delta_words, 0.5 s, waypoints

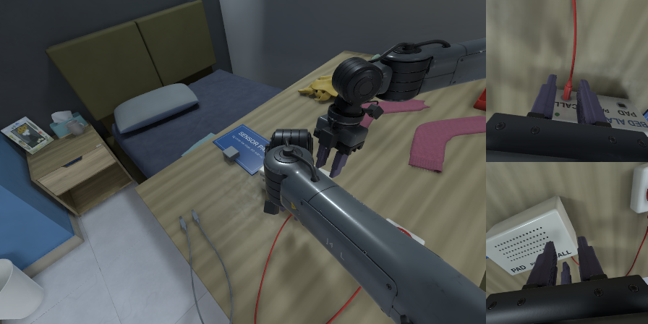R 148 416 373, -15 98 -11, 56 0 -83, 32. L 49 487 306, 1 100 1, -72 0 69, 32. Base. Camera 559, -11 70 71, 99 15 0

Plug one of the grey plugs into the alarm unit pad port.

R left 1 L left 1 tipaway 0 B546543454
